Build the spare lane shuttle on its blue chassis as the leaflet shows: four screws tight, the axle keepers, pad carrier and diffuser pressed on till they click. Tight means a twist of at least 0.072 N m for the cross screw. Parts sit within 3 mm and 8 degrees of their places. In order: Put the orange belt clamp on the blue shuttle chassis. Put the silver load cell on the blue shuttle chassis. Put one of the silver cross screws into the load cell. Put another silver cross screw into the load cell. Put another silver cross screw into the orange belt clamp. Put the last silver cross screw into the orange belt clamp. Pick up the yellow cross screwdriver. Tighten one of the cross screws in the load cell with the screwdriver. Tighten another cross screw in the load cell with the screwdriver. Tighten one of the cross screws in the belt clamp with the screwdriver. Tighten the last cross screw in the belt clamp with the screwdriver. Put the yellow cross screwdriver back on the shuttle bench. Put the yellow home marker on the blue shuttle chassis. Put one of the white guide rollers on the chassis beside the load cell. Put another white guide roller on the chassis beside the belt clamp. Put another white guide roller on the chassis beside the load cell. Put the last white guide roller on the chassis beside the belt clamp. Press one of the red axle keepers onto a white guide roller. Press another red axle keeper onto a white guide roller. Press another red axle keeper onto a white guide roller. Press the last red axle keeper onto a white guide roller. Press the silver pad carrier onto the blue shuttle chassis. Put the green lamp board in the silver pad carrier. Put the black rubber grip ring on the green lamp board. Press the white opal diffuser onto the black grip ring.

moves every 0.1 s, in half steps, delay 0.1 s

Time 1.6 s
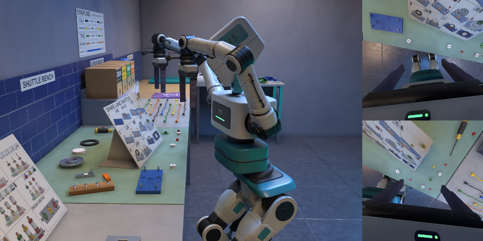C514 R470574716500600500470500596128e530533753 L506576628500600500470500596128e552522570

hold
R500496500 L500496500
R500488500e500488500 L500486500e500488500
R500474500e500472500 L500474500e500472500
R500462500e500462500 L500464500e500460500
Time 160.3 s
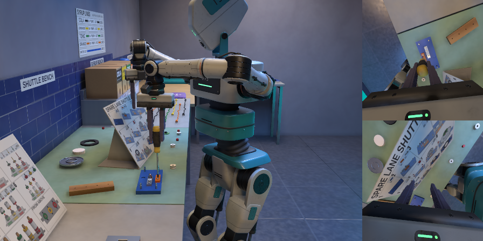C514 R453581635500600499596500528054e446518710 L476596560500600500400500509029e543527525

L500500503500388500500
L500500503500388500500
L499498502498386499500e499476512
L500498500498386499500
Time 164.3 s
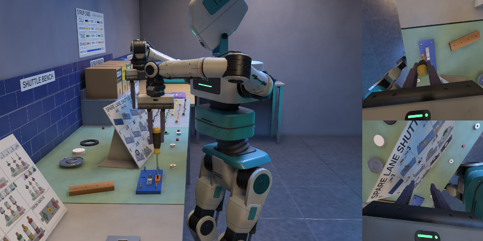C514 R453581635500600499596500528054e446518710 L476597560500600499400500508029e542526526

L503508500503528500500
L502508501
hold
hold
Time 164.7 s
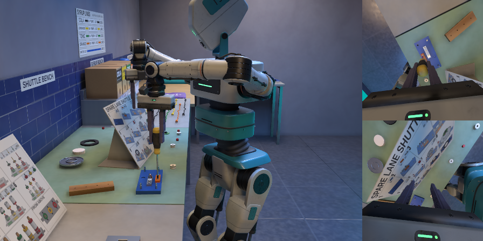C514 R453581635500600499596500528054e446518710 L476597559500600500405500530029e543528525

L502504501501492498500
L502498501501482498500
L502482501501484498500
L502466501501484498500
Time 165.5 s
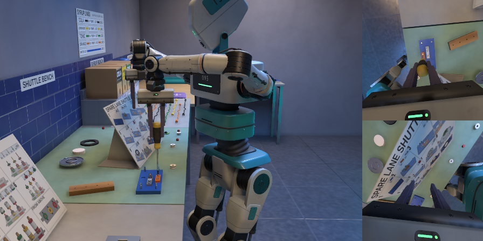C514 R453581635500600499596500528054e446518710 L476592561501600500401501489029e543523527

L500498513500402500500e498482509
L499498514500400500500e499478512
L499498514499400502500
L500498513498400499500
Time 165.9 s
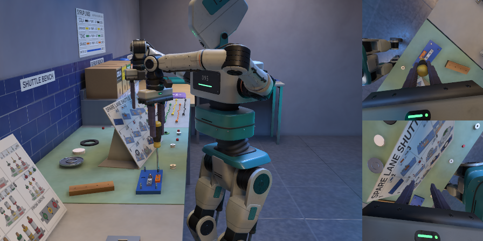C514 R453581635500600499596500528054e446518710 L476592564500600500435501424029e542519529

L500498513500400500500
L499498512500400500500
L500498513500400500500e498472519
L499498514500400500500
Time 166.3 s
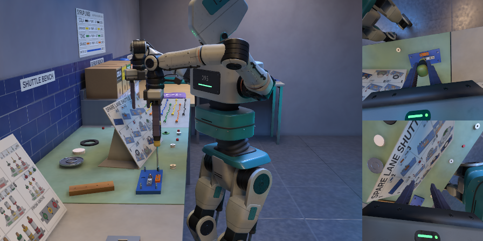C514 R453581635500600499596500528054e446518710 L475592566500600500505500400029e541515532

L499496514500400500500
L500498513498408499500
L500498507498442499500
hold
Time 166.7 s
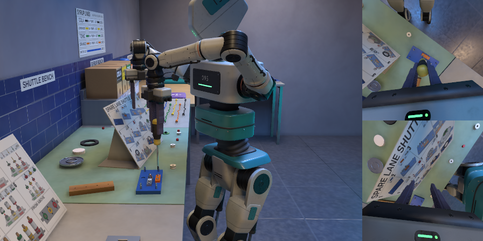C514 R453581635500600499596500528054e446518710 L475591569501600500571500430029e541509536

hold
hold
L499514494
L499526492
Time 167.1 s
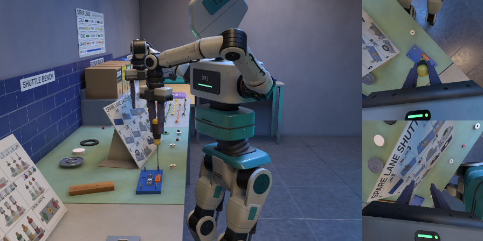C514 R453581635500600499596500528054e446518710 L475591570501600500577499436029e541508537

L500528493
L500522497
L500512500
hold
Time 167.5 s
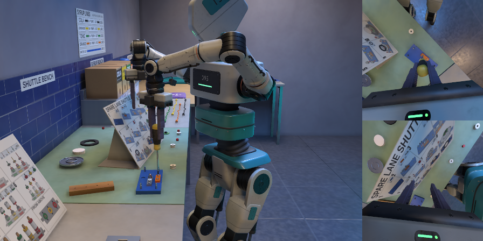C514 R453581635500600499596500528054e446518710 L475596568501600500577499436029e540510536

hold
hold
L501506498502546501500
L501506498502594501500e501518486
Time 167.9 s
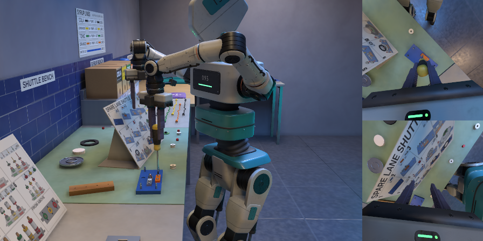C514 R453581635500600499596500528054e446518710 L475596568501600500574499433029e540510536

L501506498500612500500
L501506498500614500500
L501506498502614501500
L501506498502614501500
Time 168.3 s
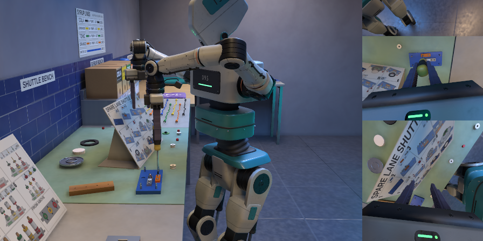C514 R453581635500600499596500528054e446518710 L476596568500600500500500400029e540515533

L500506497500616500500e500520490
L500506497500616500500
L500506497500614500500
L500506497500614500500
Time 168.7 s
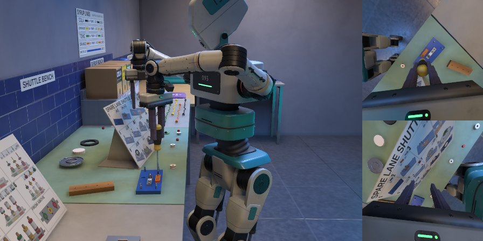C514 R453581635500600499596500528054e446518710 L476596568500600500424500434029e540520530

L500506497500614500500e499520492
L500506497500614500500
L498506499500614500500
L498504499500614500500e496518495
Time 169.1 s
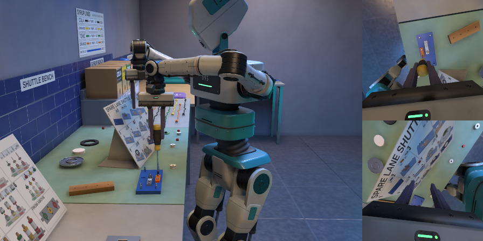C514 R453581635500600499596500528054e446518710 L476596568500600500401500514029e539524528

L498504499500614500500
L498504499500616500500
L498504499500616500500e498516496
L498504499500606500500
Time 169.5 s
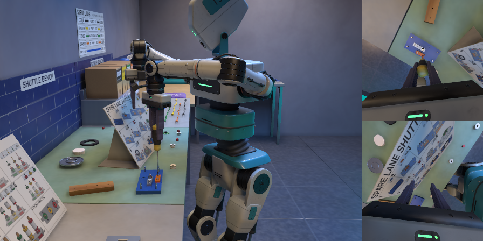C514 R453581635500600499596500528054e446518710 L475596568500600500446500584029e538528527

L500498500500566500500
L501492498500516500500
L501490498500458500500
L501494498500410500500e502482504
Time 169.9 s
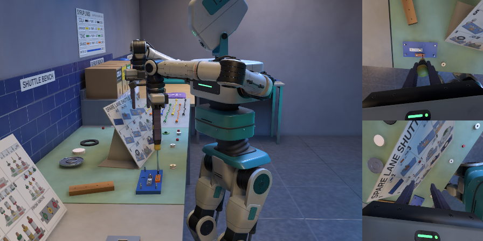C514 R453581635500600499596500528054e446518710 L475596568500600500476500597029e538530527

L500498500500390500500
L502500501500386500500
L502500501500386500500e504482505
L502500501500386500500
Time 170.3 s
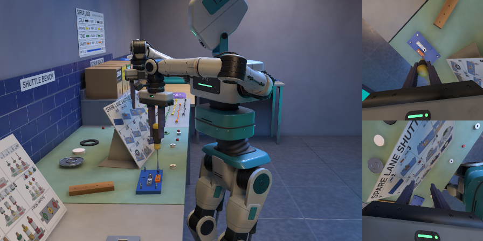C514 R453581635500600499596500528054e446518710 L475595568500600500413500549029e539527528

L502498501500386500500
L500498500500386500500e504478508
L500500500500386500500
L502500501500386500500
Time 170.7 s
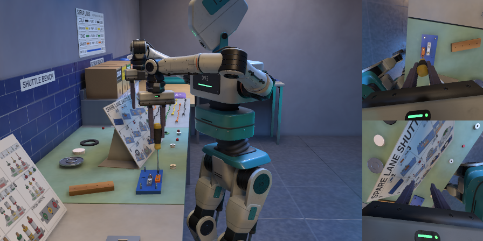C514 R453581635500600499596500528054e446518710 L476595568500600500406500465029e540522529

L500500503500388500500e504478508
L499498502500388500500
L499498502500386500500
L500500500500386500500e503474512
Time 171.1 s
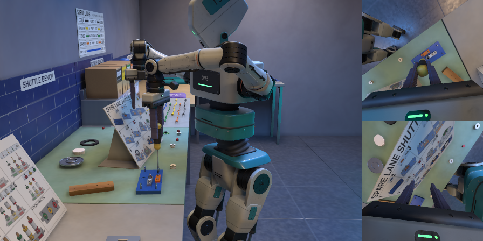C514 R453581635500600499596500528054e446518710 L476595568500600500465500406029e540518531

L499500502500386500500
L499498502497386500500
L500500500498386499500
L499500502500386500500e503472520
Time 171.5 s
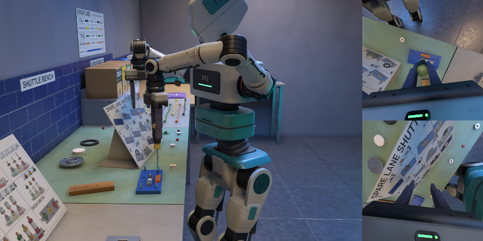C514 R453581635500600499596500528054e446518710 L476595568500600500548500413029e540512534

L498498499500386500500
L498498499500386500500
L497500500500386500500
L500502500498394499500
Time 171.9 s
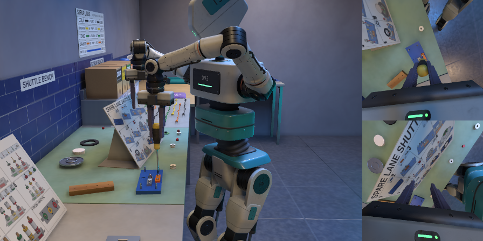C514 R453581635500600499596500528054e446518710 L475595568500600501598500480029e541507538

L500506500498434499500
L500512500
L500512500
L501506498500500500500
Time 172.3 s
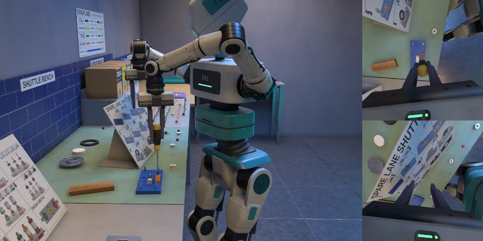C514 R453581635500600499596500528054e446518710 L475596568500600500598500520029e540504541

hold
hold
L500506500500548500500
L500506500500596500500
L501506498500614500500
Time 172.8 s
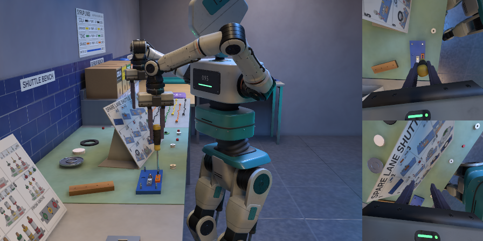C514 R453581635500600499596500528054e446518710 L475596568500600500600500507029e540505540

L501506498502616501500
L503506500502618501500
L501506498502616501500
L501506498500616500500e501526483
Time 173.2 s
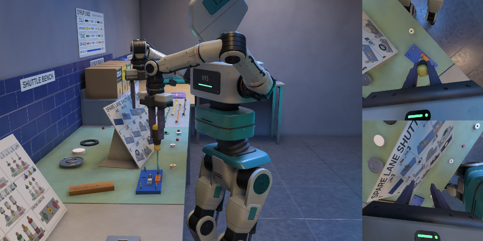C514 R453581635500600499596500528054e446518710 L475596569500600500570500429029e540511535

L501506498500616500500
L501506498502616501500
L501506498502616501500e501524486
L501506498502616501500
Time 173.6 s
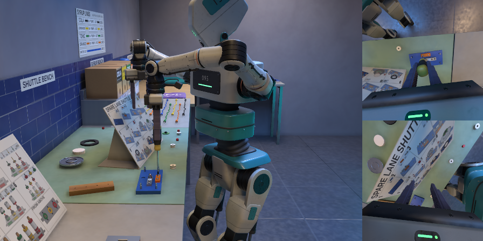C514 R453581635500600499596500528054e446518710 L476596568500600500492500400029e540517532

L500506497500618500500
L498506499501618498500
L500506497501616498500e499520492
L501506498502616501500
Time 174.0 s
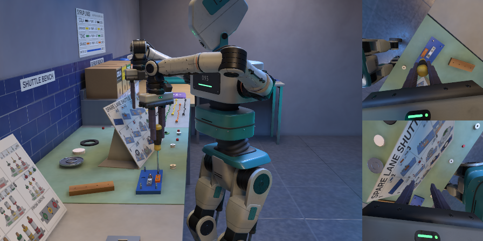C514 R453581635500600499596500528054e446518710 L476596568500600500419500442029e539522529

L501506498502616501500
L498506499501616498500
L498506499501616498500e496518495
L500506500500616500500
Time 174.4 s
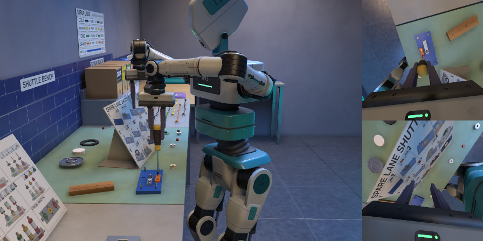C514 R453581635500600499596500528054e446518710 L475596568500600500403500523029e539526528

L500506500500616500500
L500506500500616500500
L498504499501608498500e497512498
L500498500501568498500
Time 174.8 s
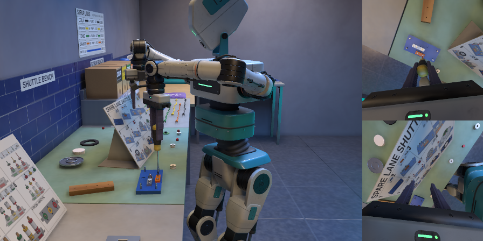C514 R453581635500600499596500528054e446518710 L475596568500600500454500589029e538530527

L501492498500518500500
L503490500500458500500
L501494498500410500500
L500500500500390500500
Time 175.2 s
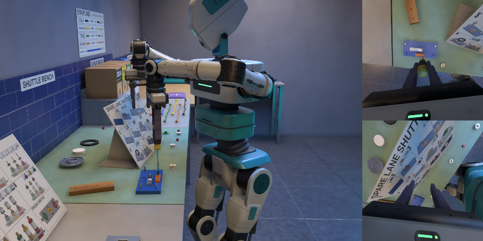C514 R453581635500600499596500528054e446518710 L475595568500600500468500595029e538529527

L500500500500388500500e504480505
L502498501500386500500
L503498500500386500500
L502500501500386500500e504482505
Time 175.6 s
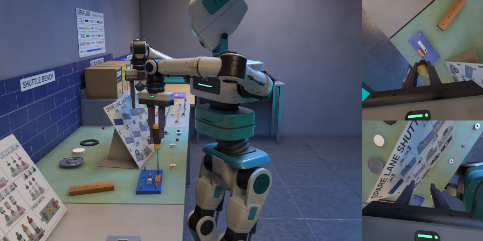C514 R453581635500600499596500528054e446518710 L476595568500600500408500539029e539526528

L500500500500386500500
L502500501500386500500
L500500503500386500500e504478508
L499500502500386500500
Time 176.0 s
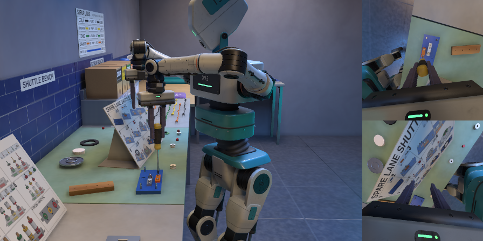C514 R453581635500600499596500528054e446518710 L476595568500600500410500456029e540522529

L499498502500386500500
L500498500500386500500e503474512
L500500503500386500500
L499500502500388500500
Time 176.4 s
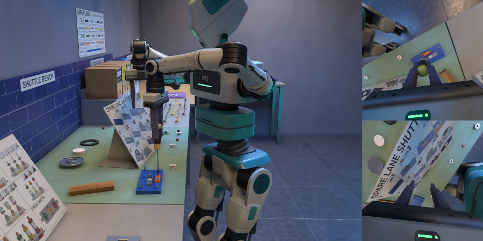C514 R453581635500600499596500528054e446518710 L476595568500600500476500403029e540517531

L500500500498388499500
L500498500498386499500e501472518
L497498500499386502500
L497498500499386502500
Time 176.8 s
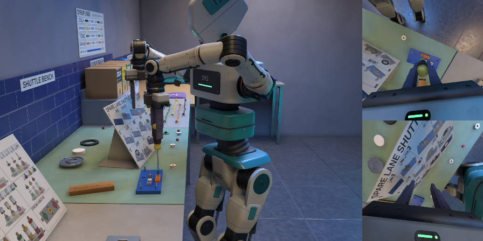C514 R453581635500600499596500528054e446518710 L476595568501600500558500418029e540512534

L500500500500386500500
L498500499500386500500e499468524
L498500499500394500500
L500506500500434500500
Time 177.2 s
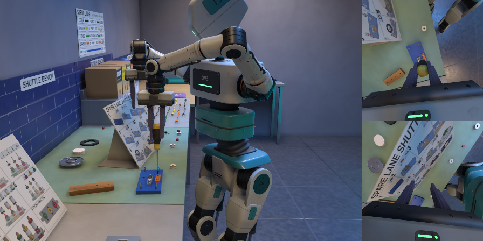C514 R453581635500600499596500528054e446518710 L475595568500600500600500491029e541506539

L500514500
hold
L500506500500500500500
hold
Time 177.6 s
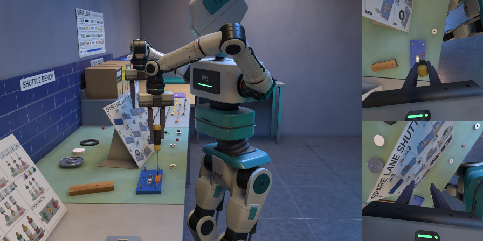C514 R453581635500600499596500528054e446518710 L475596568500600500598500520029e540504541

hold
L500506500500548500500
L501506498500596500500
L501506498500614500500
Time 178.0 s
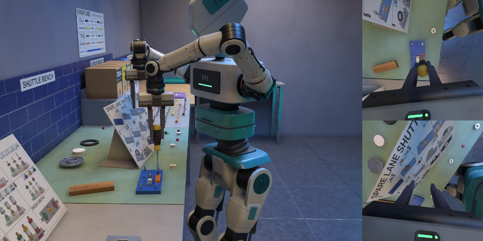C514 R453581635500600499596500528054e446518710 L475596569500600500600500507029e540505540

L501506498500616500500e501528478
L501506498500618500500
L501506498500618500500
L501506498502616501500
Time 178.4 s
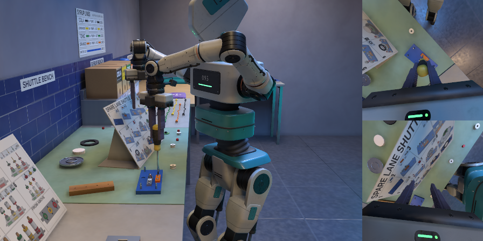C514 R453581635500600499596500528054e446518710 L475597569500600500570499429029e540511535

L501506498502616501500e502524484
L501506498502616501500
L501506498500616500500
L501506498501616498500
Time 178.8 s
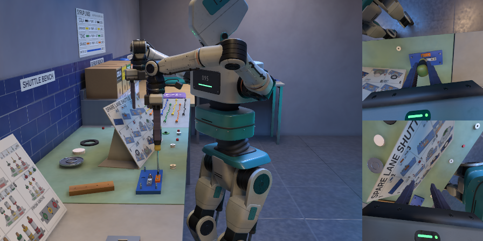C514 R453581635500600499596500528054e446518710 L476597568500600500492500400029e540516532

L501506498501616498500e500524487
L501506498503616500500
L501506498503618500500
L501506498501618498500e499520492
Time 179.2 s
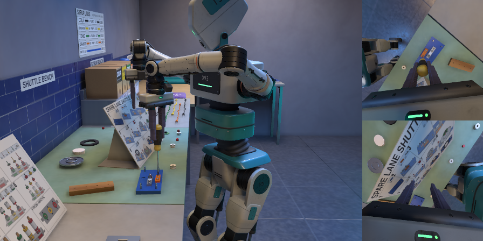C514 R453581635500600499596500528054e446518710 L476597568500600500419500441029e540521529

L500506500501616498500
L500506500501616498500
L500506500501616498500
L501506498501616498500e500518493
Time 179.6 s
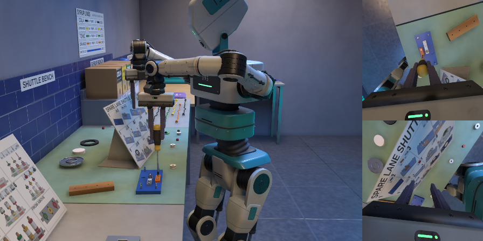C514 R453581635500600499596500528054e446518710 L476597568500600499403500523029e539525528

L501504498501616498500
L500504500501616498500
L500504500501608498500
L500498500500568500500e497504500
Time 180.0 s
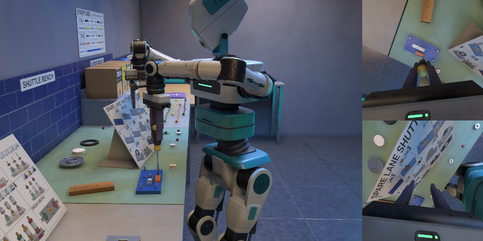C514 R453581635500600499596500528054e446518710 L475597568500600500454500589029e538529527

L503492500500518500500
L503490500500458500500
L501494498500412500500
L501498498500392500500e501482506
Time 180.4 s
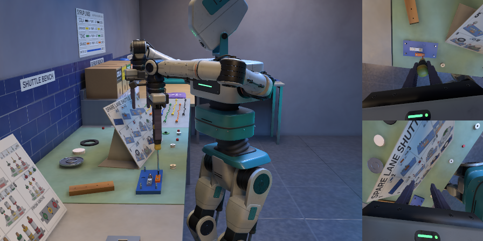C514 R453581635500600499596500528054e446518710 L475595568500600500468500595029e539529527

L500500500500386500500
L500500500500386500500
L502500501500386500500e504482505
L502498501500386500500
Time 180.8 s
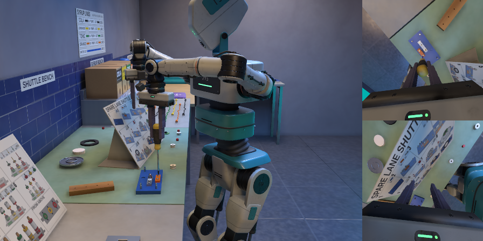C514 R453581635500600499596500528054e446518710 L476596568500600500408500540029e539526528

L502498501500386500500
L500500503500386500500e504478508
L500500503500386500500
L500498500500386500500
